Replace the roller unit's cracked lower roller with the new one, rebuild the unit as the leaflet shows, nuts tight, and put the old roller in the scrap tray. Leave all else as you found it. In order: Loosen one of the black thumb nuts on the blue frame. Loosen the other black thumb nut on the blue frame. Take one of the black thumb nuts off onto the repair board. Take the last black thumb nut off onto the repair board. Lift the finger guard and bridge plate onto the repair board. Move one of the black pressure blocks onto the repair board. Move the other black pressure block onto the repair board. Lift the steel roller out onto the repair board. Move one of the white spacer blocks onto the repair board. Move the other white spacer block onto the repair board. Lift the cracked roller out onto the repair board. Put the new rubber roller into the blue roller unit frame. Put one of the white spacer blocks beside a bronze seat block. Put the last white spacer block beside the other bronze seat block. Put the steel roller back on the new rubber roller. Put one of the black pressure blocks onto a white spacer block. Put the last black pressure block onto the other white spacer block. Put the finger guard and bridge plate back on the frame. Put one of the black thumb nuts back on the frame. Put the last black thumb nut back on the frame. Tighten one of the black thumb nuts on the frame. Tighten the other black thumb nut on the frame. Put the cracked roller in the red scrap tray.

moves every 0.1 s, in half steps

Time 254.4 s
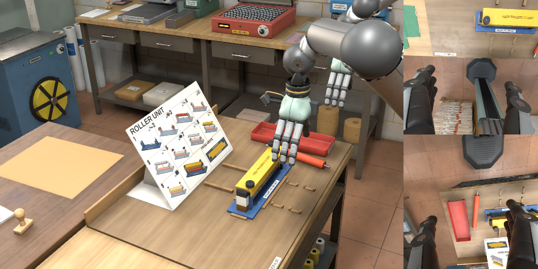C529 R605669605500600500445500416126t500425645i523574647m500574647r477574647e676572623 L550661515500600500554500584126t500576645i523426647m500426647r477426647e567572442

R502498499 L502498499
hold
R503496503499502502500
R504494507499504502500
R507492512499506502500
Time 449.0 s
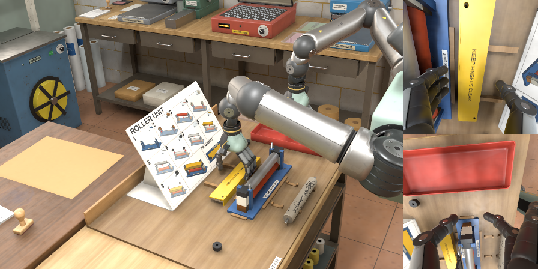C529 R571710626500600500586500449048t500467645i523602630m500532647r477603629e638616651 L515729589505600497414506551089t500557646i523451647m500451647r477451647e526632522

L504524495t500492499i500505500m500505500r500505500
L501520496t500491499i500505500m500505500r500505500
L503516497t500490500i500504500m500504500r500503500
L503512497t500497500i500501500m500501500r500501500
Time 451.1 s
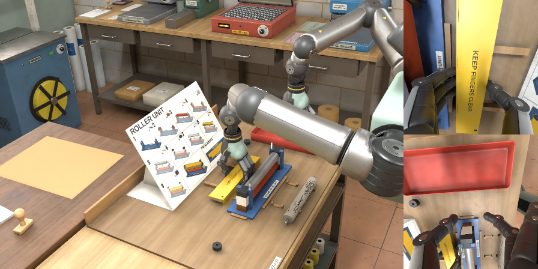C529 R571710626500600500586500449048t500467645i523602630m500532647r477603629e638616651 L515735589505600497414506551048t500534644i523468646m500468646r477468647e525636522

Lt500473492i500516497m500516497r500516497
hold
L501498496
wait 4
L501488496
L501476496
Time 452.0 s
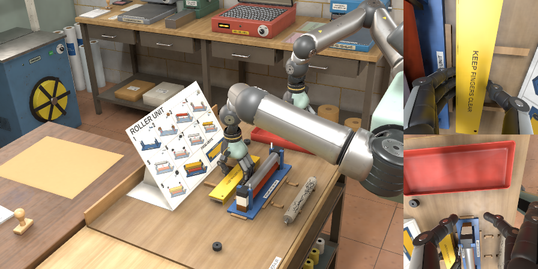C529 R571710626500600500586500449048t500467645i523602630m500532647r477603629e638616651 L515734589505600497414506551048t500534644i523468647m500468647r477468647e525635522

L501464498
L501454498
L499432498
L499412498
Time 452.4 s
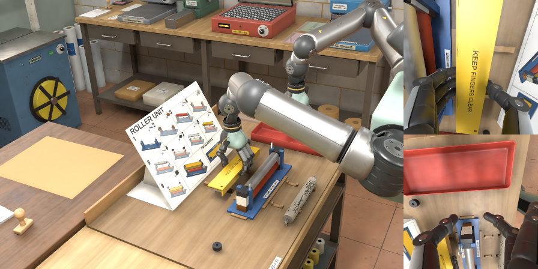C529 R571710626500600500586500449048t500467645i523602630m500532647r477603629e638616651 L515722589505600497414505551048t500534644i523468647m500468647r477468647e526630521

L501400498e526436497
L510402493e531428494
L535418479e519438478
L558438464e510442463
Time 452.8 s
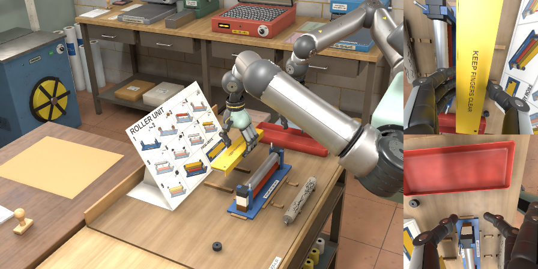C529 R571710627500600500586500449048t500467645i523602630m500532647r477603629e638616651 L520704587504600497414505551048t500534644i523468647m500468647r477468647e531616517

L574464452499500498500e500456454
L581486448e489478457
L568500457499500498500e486496469
L548508470e488502482
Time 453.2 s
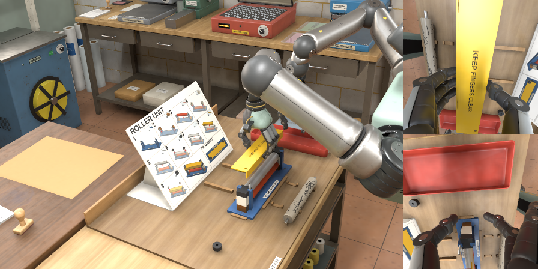C529 R571710626500600500586500449048t500467645i523602630m500532647r477603629e638616651 L533701578505600497414506551048t500534644i523468647m500468647r477468647e529609508

L525518486499500498500e492510498
L509524496e492516506
L501522498e494516507
L499516498e495512505
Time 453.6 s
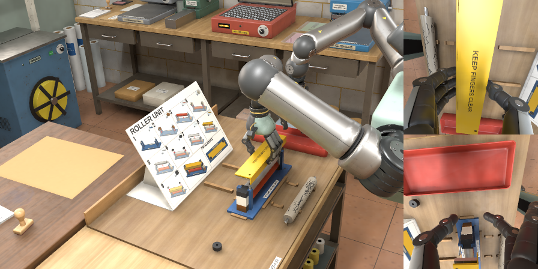C529 R571710627500600500586500449048t500467645i523602630m500532647r477603629e638616651 L536707577506600496414507551048t500534644i523468647m500468647r477468647e527611508

L501514496e496510505
L501512496e496510505
L501506498e497508503
Le499502502
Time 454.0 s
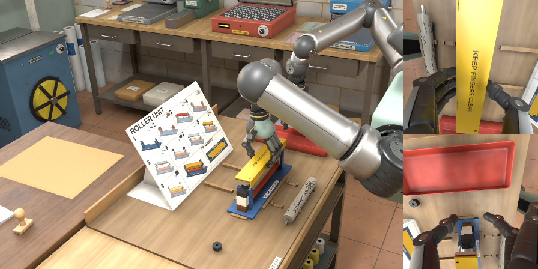C529 R571710626500600500586500449048t500467645i523602630m500532647r477603629e638616651 L536709577506600496414507551048t500534644i523468647m500468647r477468647e526613508

hold
hold
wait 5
L501500496502500501500
L502502494
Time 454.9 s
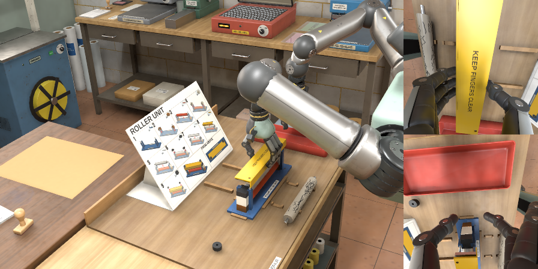C529 R571710626500600500586500449048t500467645i523602630m500532647r477603629e638616651 L536710577506600496414507551048t500534644i523468647m500468647r477468647e526613508

hold
L501500496
L501500498
L501502498
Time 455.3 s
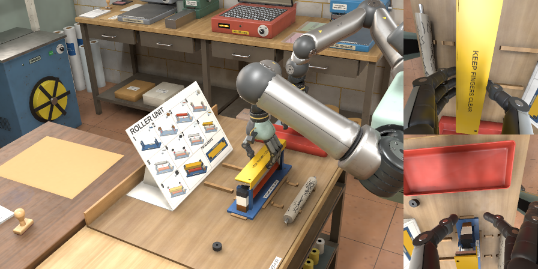C529 R571710626500600500586500449048t500467645i523602630m500532647r477603629e638616651 L536710577506600497414507551048t500534644i523468647m500468647r477468647e526614508

L501502496
L501504496
hold
hold
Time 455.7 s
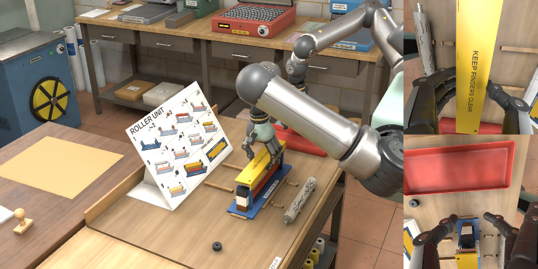C529 R571710626500600500586500449048t500467645i523602630m500532647r477603629e638616651 L536712576506600497414507551048t500534644i523468647m500468647r477468647e526614508

hold
L503498497
L503502497
L503506497
L503506497
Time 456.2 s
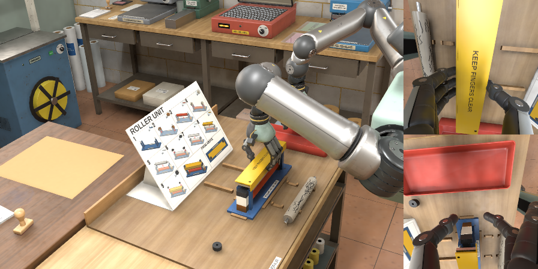C529 R571710626500600500586500449048t500467645i523602630m500532647r477603629e638616651 L536712577506600497414507551048t500534644i523468647m500468647r477468647e525615508

L503504497
L503504497
L503506497t500474493i500515496m500515496r500515496
L503506497
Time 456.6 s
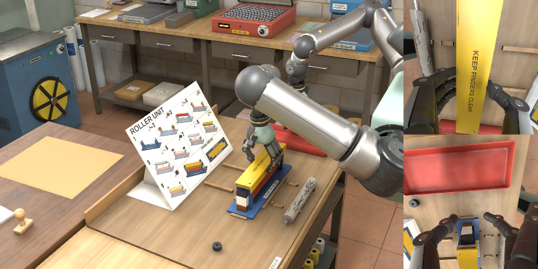C529 R571710626500600500586500449048t500467645i523602630m500532647r477603629e638616651 L536714577506600497414507551048t500534644i523469647m500469647r477469647e525616509

L503506497
L501506496
L501506498
L501504498t500472492i500514497m500514497
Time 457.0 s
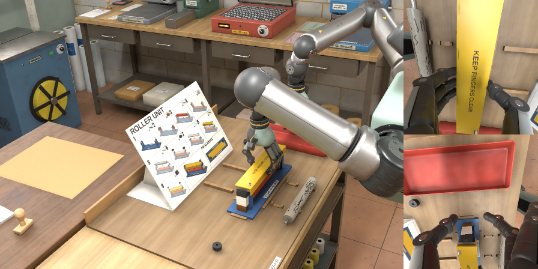C529 R571710626500600500586500449048t500467645i523602630m500532647r477603629e638616651 L537716576506600497414507551048t500535645i523469646m500469646r477469646e525617509

hold
hold
Rt500502500m500498500 L501506498t500479495i500510498m500510498r500511498
Rt500503500m500495499 L501508498t500493499i500504499m500504499r500504499
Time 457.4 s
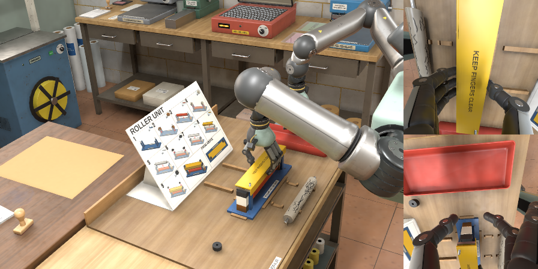C529 R571710626500600500586500449047t500467645i523602630m500532647r477603629e638616651 L537717577506600497414506551048t500535645i523469646m500469646r477469646e525617509

Rt500512497i500498502m500481495r500498502 Lt500501500i500500499m500500499r500500501
Rt500501500i500500499m500498500r500500499 Li500499500m500499500r500499500
Rt500500501 Lt500501500
Rt500496501i500502498 L501496496t500501500i500499500m500499500r500499499
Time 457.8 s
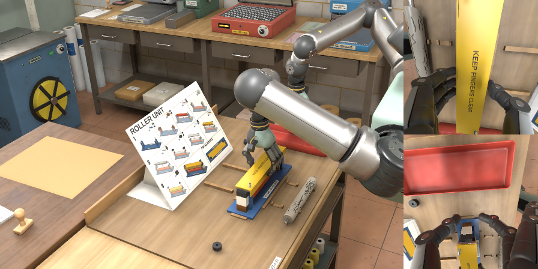C529 R571710626500600500586500449032t500472644i523600631m500522645r477601631e637616651 L537718577506600497414507551051t500537645i523467646m500467646r477467647e524618509

Ri500504496r500504496 L501480496t500503500i500498500m500497500r500497500
Rt500499500i500504496m500502500r500504496 L501462496t500507500i500493500m500493500r500493500
Rr500504496 L499442489t500509500i500492500m500492500r500492500
Ri500504496r500504496 L490432475t500506500
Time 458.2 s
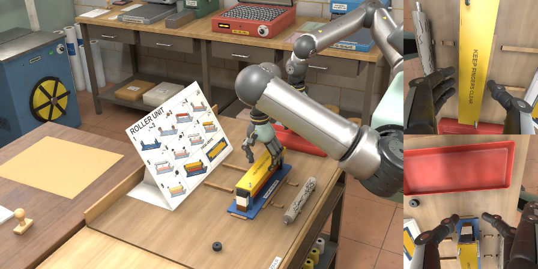C529 R571710626500600500586500449042t500469645i523599632m500529646r477599632e638616651 L536711576506600497414507551062t500542645i523462646m500462646r477462647e525614507

Ri500504496r500504496 L475450447t500502500e498466448
Rr500504496 L459478422501500502500
L452494412t500499500
R497498497502502501500 L452500410
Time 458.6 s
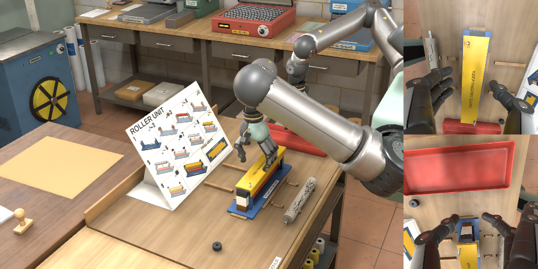C529 R571710626500600500586500449042t500469645i523599632m500529646r477599632e637616651 L528704562505600498414505551067t500544645i523459646m500459646r477459646e523609492

R483500508500508500500 L454500412499500502500
R467502520500516500500 L454500412
R448504531500524500500 L454498411501500502500e496500416
R435504540500530500500r500504496 L452498410501500502500
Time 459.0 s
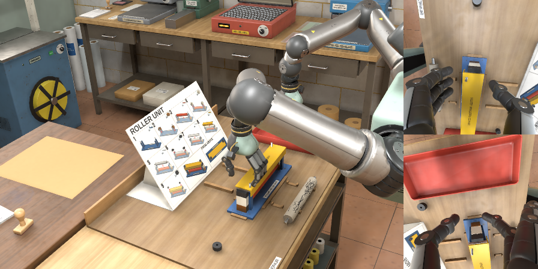C529 R564711631500600500580500440042t500469645i523599632m500529646r477599632e632617650 L518704543504600498414504551067t500544645i523459646m500459646r477459646e520610473

R430506543502532501500e441506480 L452498410501500502500
R429506545502532501500e438506477 L454498411
R428504544501532502500r500504496 L454498412499500502500
R428504544501532502500 L455502415501500504500
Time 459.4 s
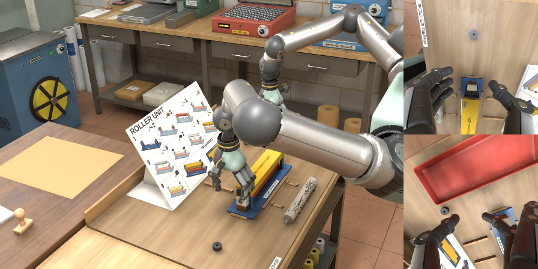C529 R548712641500600500563500422042t500469645i523599632m500529646r477599633e620619646 L507704524502600500414502551067t500544645i523459646m500459646r477459646e521612455

R429506545502534501500 L457512415
R433508540502532501500r500504496 L460526420e507524444
R445518533499526502500 L468552437499500502500e500530463
R460528526501520502500 L480570459e491536481
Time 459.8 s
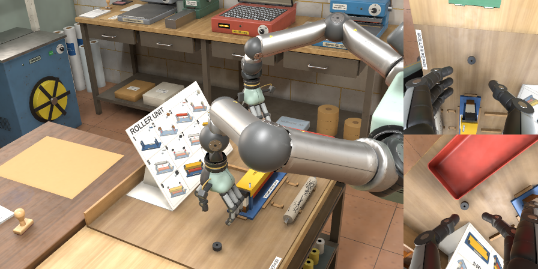C529 R534715649501600500544499410042t500469645i523599632m500529646r477598633e606624639 L498710508501600501414500551067t500544645i523459646m500459646r477459646e522618441

R479538517r500504496 L493566479e486534498
R492538508 L500548494e488522507
R501522504 L504526501
R504506501r500504496 L504506501
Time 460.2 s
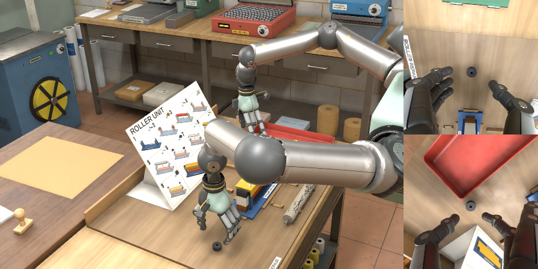C529 R530722652500600501540500408042t500469645i523599632m500529646r477598633e602629638 L497722505501600500414501551067t500544645i523459646m500459646r477459646e520623440

hold
hold
hold
Rr500504496
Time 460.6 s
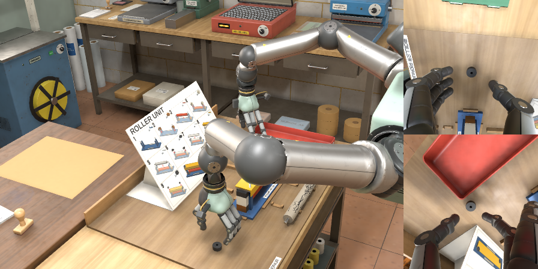C529 R530722652500600501540501408042t500469645i523599632m500529646r477598633e602629638 L497722505500600500414500551067t500544645i523459646m500459646r477459646e520623440

L503498503
L503498503
hold
Rr500504496 L502498501
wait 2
Lt500501501i500496501m500498501r500496501
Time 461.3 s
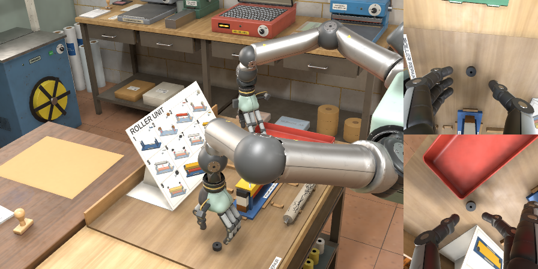C529 R530722652500600501540501408042t500469645i523599632m500529646r477597634e602629638 L497722506500600500414500551067t500544645i523459646m500459646r477459646e520623441

Lt500509502i500484501m500490502r500484501
Rr500504497 Lt500519503i500459495m500479502r500460495
Lt500528500i500447485m500473500r500450487
Lt500521499i500461487m500477498r500456483
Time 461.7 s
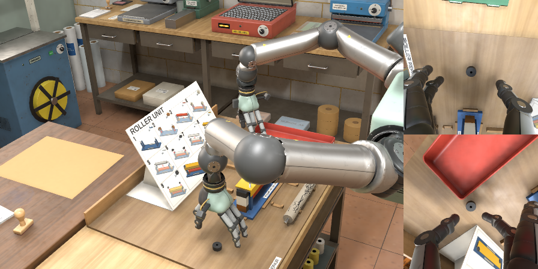C529 R530722652500600501540501408042t500469645i523599632m500529646r477598633e602629638 L497722506500600500414500551101t500559648i523423644m500440649r477425644e520623441

Rr500504496 Lt500514498i500476487m500486498
Lt500509498i500489492r500488491
Rr500504497
Li500497497
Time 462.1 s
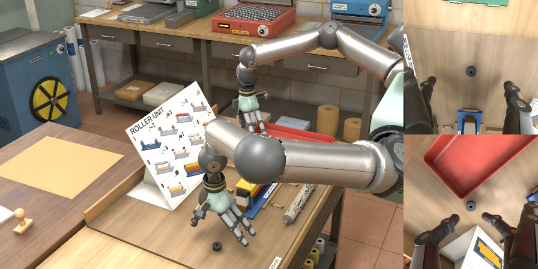C529 R530722652500600501540501408042t500469645i523599632m500529646r477599632e602629638 L497722506500600500414500551126t500574645i523399630m500426647r477399630e520623441

R502506499 Lt500495500m500504500
R502518499r500501499 L502500501t500490500m500507500
R502528499 L502502501t500489500m500510500
R502532501 L502502501t500490499m500510499
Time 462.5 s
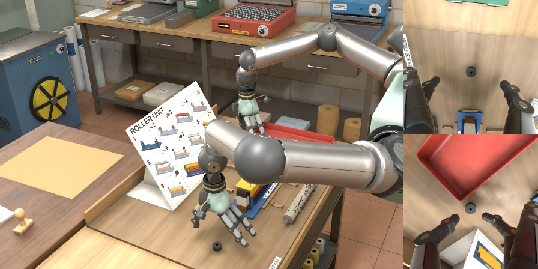C529 R530727652500600501540501408042t500469645i523599632m500529646r477603629e601631639 L496722506500600500414500551113t500565646i523401632m500435647r477398629e520623441

R502528501 L502502501t500492499m500511499
R504524499 L502504499t500493499m500511499
R502520499 L502504499t500494500m500511500
R502518501 L502502499t500494500m500511501
